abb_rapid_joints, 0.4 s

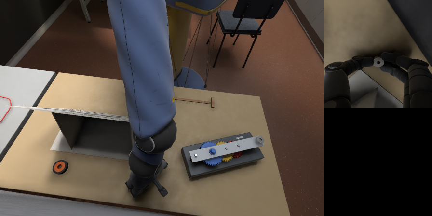R joints -23 113 -41 84 -26 27 -157, 389 -995 824, 0 0 -100, -28 -96 0, 14, tips 0 -21 158, 15 16 160, -15 16 160. Torso joints 722. Base. Camera 465 -1059 1472, -29 45 -85, 80 59 4
MoveAbsJ [-22.6,113.4,-40.9,83.7,-25.9,26.7,-157.1], vmax, fine, tool0;
g_MoveTo 14.4;
Set_thumb [0.0,-21.0,158.3];
Set_index [15.2,15.9,160.3];
Set_middle [-15.2,15.8,159.7];
Set_torso [721.9];
Set_base [0.0,0.0,0.0];

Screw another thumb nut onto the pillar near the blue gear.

MoveAbsJ [-21.2,114.3,-41.8,84.3,-26.2,27.2,-157.1], vmax, fine, tool0;
g_MoveTo 0.5;
Set_thumb [0.0,-17.7,157.2];
Set_index [15.2,12.0,159.3];
Set_middle [-15.2,13.4,158.9];
Set_base [0.0,0.1,0.0];
